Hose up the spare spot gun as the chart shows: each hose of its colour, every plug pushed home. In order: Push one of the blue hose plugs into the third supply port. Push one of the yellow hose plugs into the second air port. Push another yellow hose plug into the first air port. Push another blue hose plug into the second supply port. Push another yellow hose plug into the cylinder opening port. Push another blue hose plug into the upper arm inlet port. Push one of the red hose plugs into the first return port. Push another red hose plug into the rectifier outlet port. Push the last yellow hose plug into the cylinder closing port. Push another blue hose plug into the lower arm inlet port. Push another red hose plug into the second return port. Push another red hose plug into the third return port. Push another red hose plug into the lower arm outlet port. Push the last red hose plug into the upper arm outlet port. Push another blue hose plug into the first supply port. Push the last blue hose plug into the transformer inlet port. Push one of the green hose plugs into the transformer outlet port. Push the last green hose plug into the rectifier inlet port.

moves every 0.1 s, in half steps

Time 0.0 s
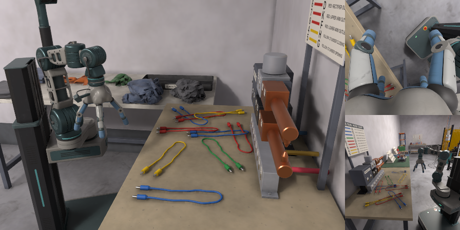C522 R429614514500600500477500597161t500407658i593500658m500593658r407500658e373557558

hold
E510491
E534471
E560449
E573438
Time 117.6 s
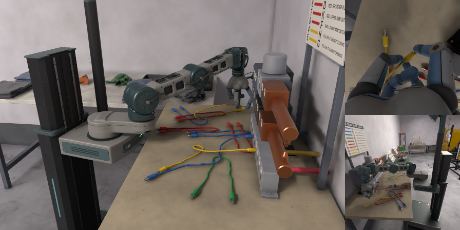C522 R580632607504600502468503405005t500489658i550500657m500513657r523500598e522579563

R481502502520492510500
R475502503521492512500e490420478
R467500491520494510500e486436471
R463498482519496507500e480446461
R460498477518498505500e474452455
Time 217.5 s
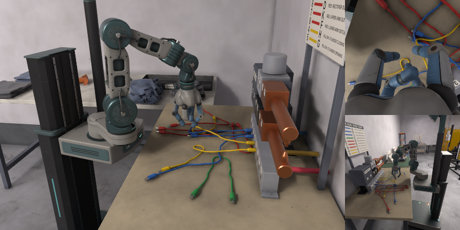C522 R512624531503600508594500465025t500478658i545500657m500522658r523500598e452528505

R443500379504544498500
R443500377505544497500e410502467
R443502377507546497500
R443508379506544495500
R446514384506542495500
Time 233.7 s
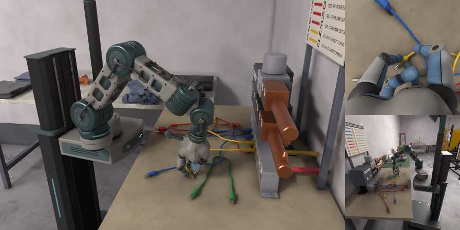C522 R512643473487596526590500545010t500488659i549500657m500517660r523500598e464543477

Rt500504498
R501500502t500505496
Rt500507495
Rt500508494
Rt500508495m500496499
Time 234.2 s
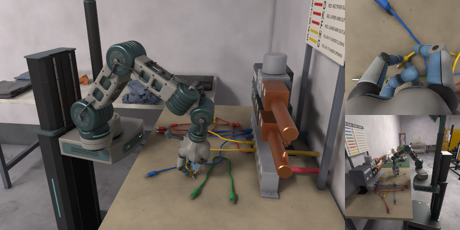C522 R512643473487596526590500545009t500491656i549500657m500519661r523500598e464543477

Rm500496499
hold
hold
Rt500492504m500508500
Rt500485502
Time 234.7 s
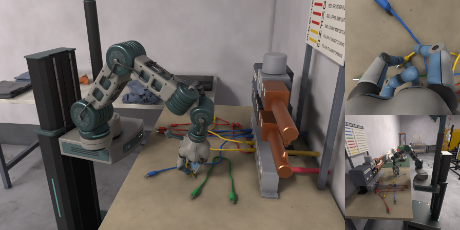C522 R512643473487596526590500545007t500494654i549500657m500520661r523500598e464543477

Rt500489498
Rt500489498m500508499
Rt500485501m500508499
Rt500489504m500508499
Rm500500498
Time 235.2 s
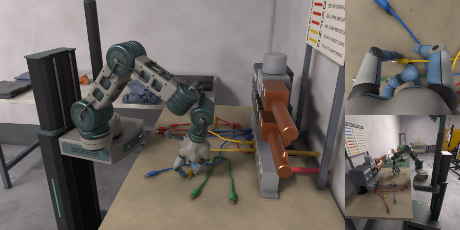C522 R512643473487596526589500545041t500471657i549500657m500531660r523500598e464543477

Rt500501502m500493498
Rt500505500m500491498
Rt500506500
Rt500505499
Rm500498500
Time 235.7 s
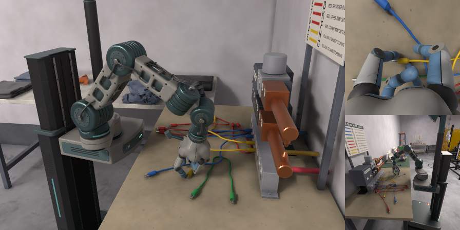C522 R512643473487596526589500545029t500476658i549500657m500523657r523500598e464543477

hold
Rt500501500
hold
R501492497
R502482495
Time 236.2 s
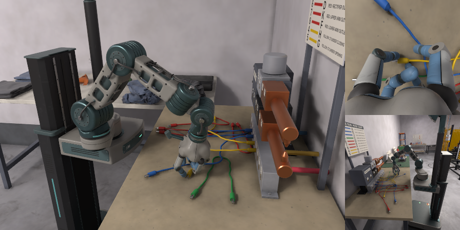C522 R512643473487596526589500545027t500477658i549500657m500523658r523500598e464543477

R504466494497494499500e490496502
R507450492494486496500e483490510
R505440497487470491500
R504438505480450485500
R503446512477434480500
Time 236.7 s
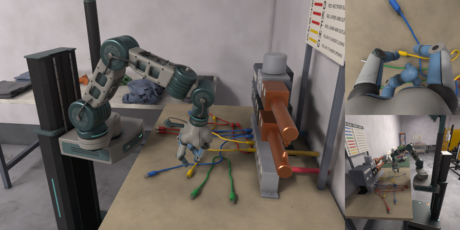C522 R514630472489598515577499563026t500477658i549500657m500522658r523500598e457539483

R500460513477424475500
R500478513483416477500
R500490513489412481500
R501498513496412486500
R501498513498412492500
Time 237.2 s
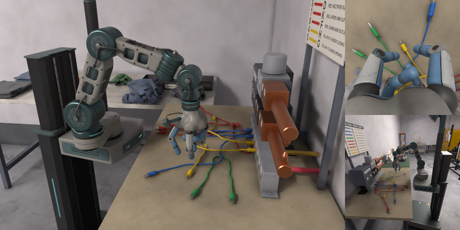C522 R514624475504600500512499599026t500477658i549500657m500522658r523500598e446534491

R503500512500410496500
R503500512501410497500
R502504510500410500500
R503510512500410500500
R503520512500418500500e512514497
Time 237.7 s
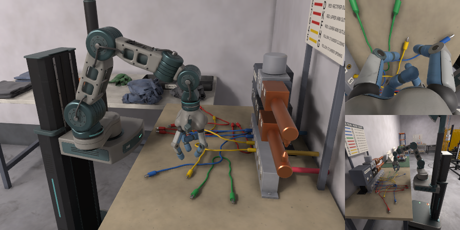C522 R515625478504600504434500576026t500477658i549500657m500522658r523500598e446534490

R503530507500430500500
R501538506500450500500
R503542505502470499500
R499538503500486500500
R497526499
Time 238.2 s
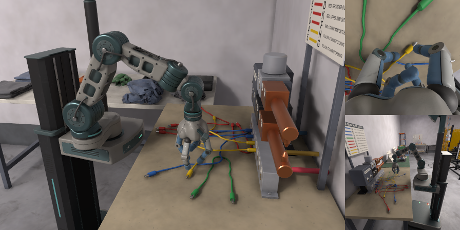C522 R515634480502600506410499543026t500477658i549500657m500522658r523500598e451537489

R500516500
hold
hold
Rt500503500m500498500
Rt500505500m500496500
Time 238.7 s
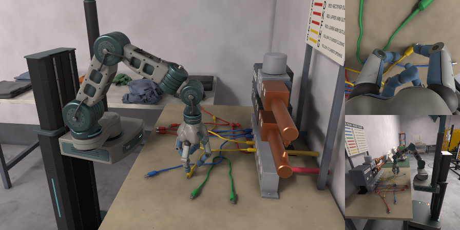C522 R515636480502600506410499543024t500479658i549500657m500521658r523500598e452538489

hold
hold
hold
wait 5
R498504501502496499500
R498510501502494499500
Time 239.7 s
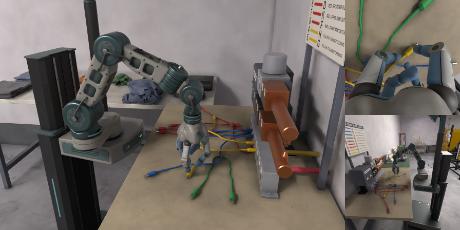C522 R515637480502600506409499542017t500482658i549500657m500518658r523500598e452538489

R496518500499492498500
R496522500499492498500
R496520502
R498516501500498500500
R500512500500498500500
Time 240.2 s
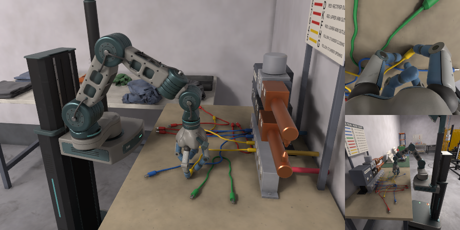C522 R514641480503600506407500538017t500482658i550500657m500518658r523500598e452538489

R500508500
hold
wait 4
Rt500502500m500498500
hold
hold
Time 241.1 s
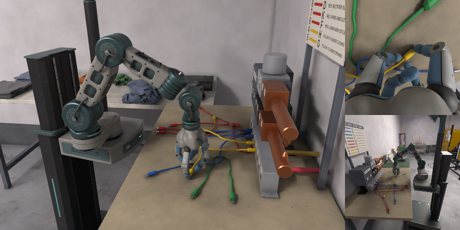C522 R515642480503600505407500537014t500484658i550500657m500517658r523500598e453539489

Rt500502500m500498500
Rt500502500m500498500
hold
Rt500502500m500497499
Rt500502500m500497499
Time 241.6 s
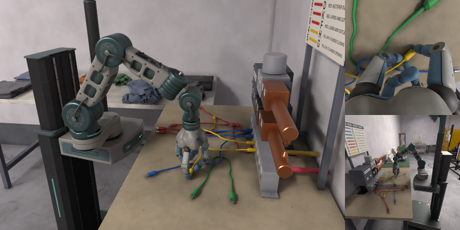C522 R515642480503600505407500537009t500486658i551500657m500514657r523500598e453539489

Rm500497499
Rt500502500i499500500m500497499
Rt500502500m500497499
Rt500502500m500497499
Rt500503500
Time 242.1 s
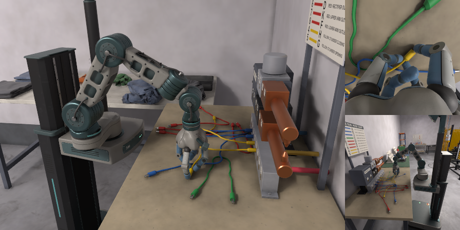C522 R515642480503600506407500537005t500488658i551500657m500512657r523500598e453539489

hold
Rm500497498
hold
Ri499500500
Rm500497499
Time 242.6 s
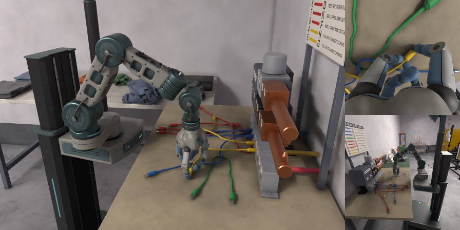C522 R515642480503600506407500537004t500490658i551500657m500512657r523500598e453539489

R499504503498500501500
R497502504491500504500
R495502509480500509500
R491504513463500515500m500496498
R489502518448500520500
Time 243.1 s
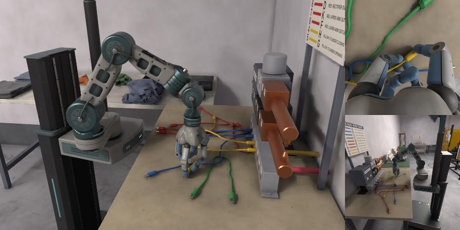C522 R513643481496600491407500537004t500489659i551500657m500512657r523500598e456538494

R488500521440500523500
R488502521437500525500
R487504519437500525500
R489502518442500523500
R492502515457500516500e578532578
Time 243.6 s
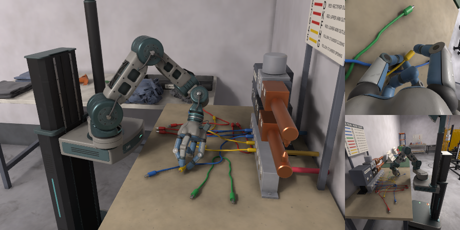C522 R509643485476576440407500537004t500489659i550500657m500512657r523500598e476544516

R495502509472500511500e551518553
R497500504
hold
R499500498498500501500
hold
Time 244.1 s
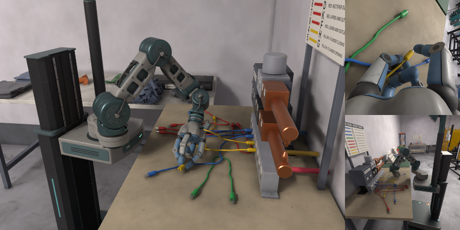C522 R509643485474570433407500537004t500489659i550500657m500512657r523500598e483547522

hold
R500496500m500487494
R500492500m500485492
Rm500484491
Rm500488494
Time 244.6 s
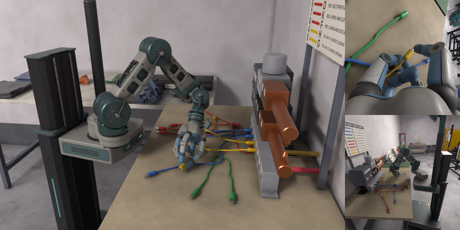C522 R509642485474570433407500537002t500488659i550500657m500510656r523500598e483546522

Rm500492496
Rm500493497
hold
Ri499500500m500496498
Ri491500502m500488493
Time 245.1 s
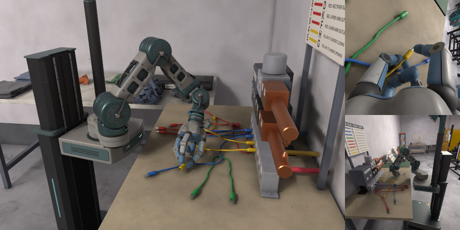C522 R509642485474570433407500537003t500488659i550500657m500510657r523500598e483546522

Rm500485491
Ri491500501m500484490
Ri488500500m500489493
Ri488500499m500492495
Ri488500499m500489493
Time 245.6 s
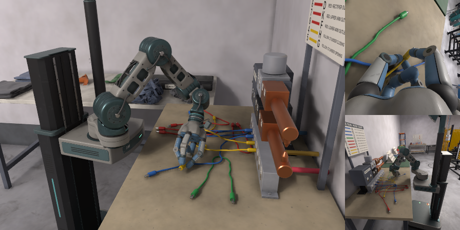C522 R509642485474570433407500537002t500488659i536500659m500509656r523500598e483546522

Ri491500499m500486491
Rm500484490
hold
Rt500505497i496500499m500484490
Rt500508495i495500499m500484490
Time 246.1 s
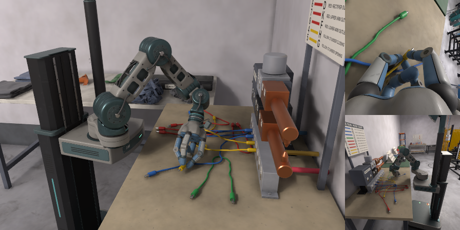C522 R509642485474570433407500537002t500487659i527500658m500508656r523500598e483546522

Rt500511493i495500498
Rt500513492i495500498m500484490
R500498500500502500500t500516491m500484490
R500490500500506500500t500518490
R500480500500514500500
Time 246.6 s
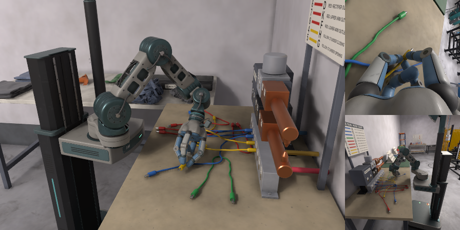C522 R509640485472570434408500540000t500488658i525500657m500507655r523500598e483546522

R500464500502526499500
R499454498505536497500e517472483
R496450497512546492500e511462471
R491452500516552486500
R484456499519556480500
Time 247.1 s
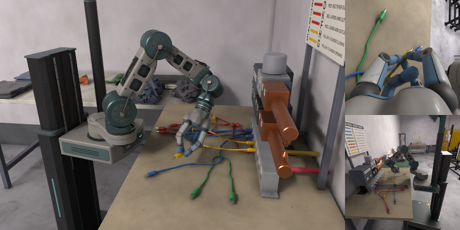C522 R508630486457577453427501568000t500489658i525500657m500507655r523500598e484539516

R477462498521560475500
R478464499520560471500
R476464500518560467500
R474464501515560466500
R474464506511562466500
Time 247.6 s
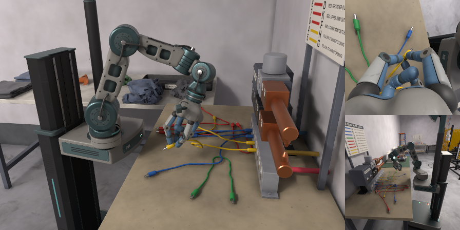C522 R501620487467594491479502598000t500489658i525500657m500507655r523500598e460533499

R478464515506564471500e394490466
R484464527505564478500
R489464538502568486500
R496468548501570493500
R499468554504570498500
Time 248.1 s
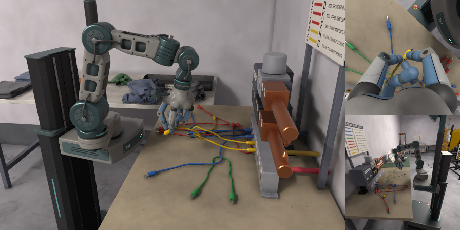C522 R498610497481598506539501592000t500489658i525500657m500507655r523500598e441530495

R498468556504570500500
R498470556504572500500
R498470558504572500500
R498470558503570501500
R503470558503570501500
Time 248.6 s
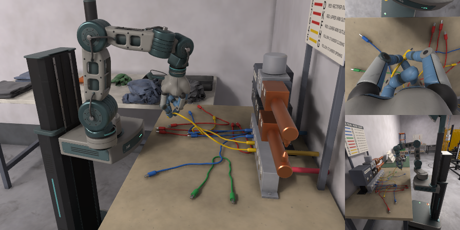C522 R498601511490598517587500550000t500489658i525500657m500507655r523500598e438528496

R513470556503572501500
R523470553503572501500
R536470549503570501500
R547470544503570501500
R553470542502570499500
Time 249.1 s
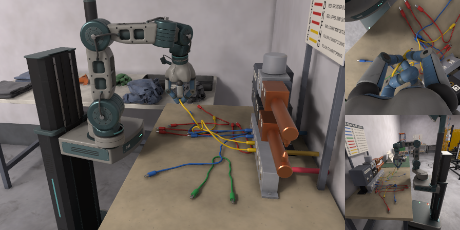C522 R508593524503598520599500486000t500489657i525500657m500507655r523500598e439528499

R555468543502570499500
R555468543502570499500
R555468543502570499500
R555468543499570498500
R554468541501570497500
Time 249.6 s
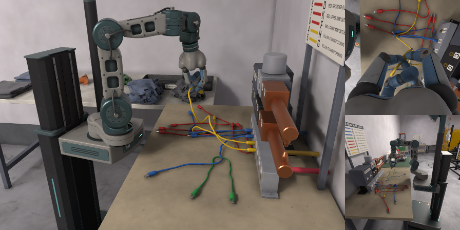C522 R523585535514598515571500429000t500489657i525500657m500507655r523500598e446528502

R554470535505568491500
R552472527509564482500
R550476517512558473500
R552482507514554463500e480504485
R551486501510552456500
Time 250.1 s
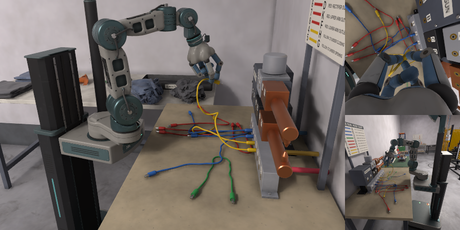C522 R538579541542590511523501403000t500489657i525500657m500507655r523500598e446528504

R549486497506552451500
R552488498500548453500
R554492497498544459500
R555498494496532469500
R557502494494520478500
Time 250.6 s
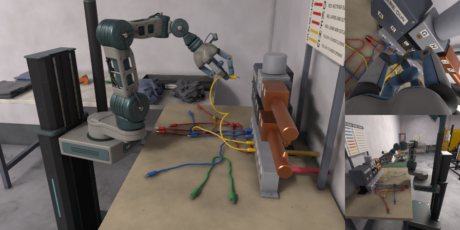C522 R553576540570571491486501401000t500489657i525500657m500507655r523500598e451529505

R553508491495510489500
R547510491
R533506491
R522504494
hold
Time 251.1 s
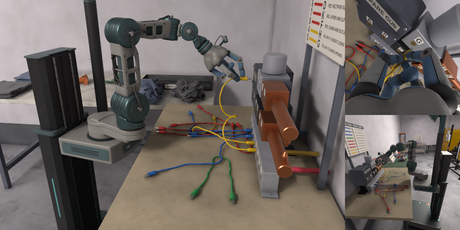C522 R562577538572568488483500401000t500489657i525500657m500507655r523500598e457528511

R504500498
hold
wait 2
R507500497501494502500
R515498493501488506500
R518498492501484506500
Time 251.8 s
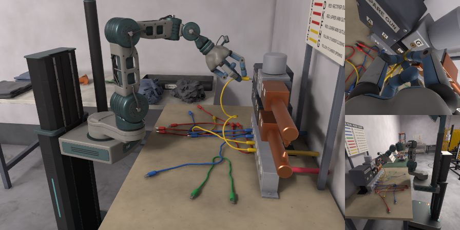C522 R564577538572569490486500401000t500489657i525500657m500507655r523500598e457528511

R516498492501486506500
R508498494502492504500
hold
R500500500500498500500
hold
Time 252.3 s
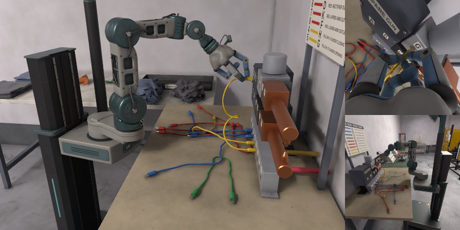C522 R566577537570572496494500400000t500489657i525500657m500507655r523500598e457528510

hold
R503506496
R506514495
R508514494
R506510495
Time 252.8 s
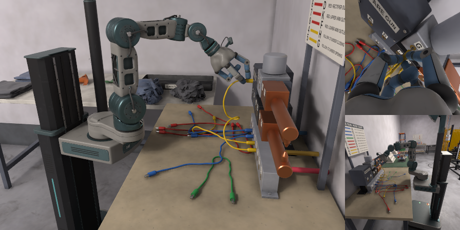C522 R567579536570572496495500400000t500489657i525500657m500507655r523500598e457528511

R505506496
R505504497
R506500499
R506496499t500502500i502500501m500494496
Rt500503500i504500502m500490494
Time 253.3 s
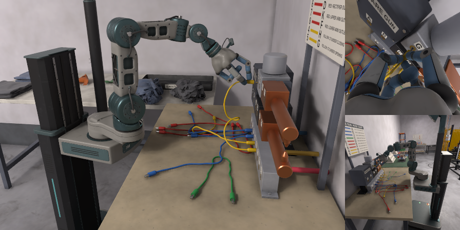C522 R568580535570572496495500400000t500489658i525500657m500508656r523500598e458528511

R505500497t500504500i505500502m500487491
Rt500507498i505500502m500484490
Rt500510496i501500500
Rt500513494i498500499m500484490
Rt500515491i499500499
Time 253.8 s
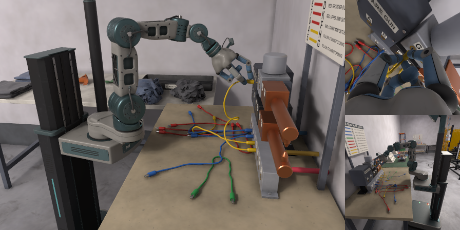C522 R568580535570572497495500400001t500488659i529500659m500508655r523500598e458528511

Rt500516489
R505500497
Rt500517488m500484490
Rt500519487
Rt500521486
